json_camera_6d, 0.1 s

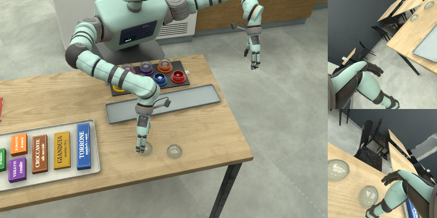R -73 119 1167, -4 64 77, -21 74 -64, 72, tips 13 -3 105, 18 82 105, 4 81 105. L 376 -212 1377, -4 65 76, -23 -74 63, 72, tips 13 3 104, 17 -81 106, 4 -81 106. Base. Camera 1822, 3 -65 -76
{"right": {"position": [-0.073, 0.119, 1.167], "rotation": [0.977, 0.185, -0.103, -0.208, 0.744, -0.635], "gripper": 0.072, "thumb": [0.013, -0.003, 0.105], "index": [0.018, 0.082, 0.105], "middle": [0.004, 0.081, 0.105]}, "left": {"position": [0.376, -0.212, 1.377], "rotation": [-0.972, 0.154, -0.178, -0.232, -0.742, 0.629], "gripper": 0.072, "thumb": [0.013, 0.003, 0.104], "index": [0.017, -0.081, 0.106], "middle": [0.004, -0.081, 0.106]}, "base": [0.000, 0.000, 0.000]}

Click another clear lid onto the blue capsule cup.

{"right": {"position": [-0.072, 0.123, 1.170], "rotation": [0.978, 0.180, -0.105, -0.205, 0.741, -0.640], "gripper": 0.072, "thumb": [0.013, -0.004, 0.105], "index": [0.018, 0.082, 0.105], "middle": [0.004, 0.082, 0.105]}, "left": {"position": [0.376, -0.212, 1.377], "rotation": [-0.972, 0.153, -0.178, -0.232, -0.742, 0.629], "gripper": 0.072, "thumb": [0.013, 0.003, 0.104], "index": [0.017, -0.082, 0.105], "middle": [0.004, -0.082, 0.106]}, "base": [0.000, 0.000, 0.000]}
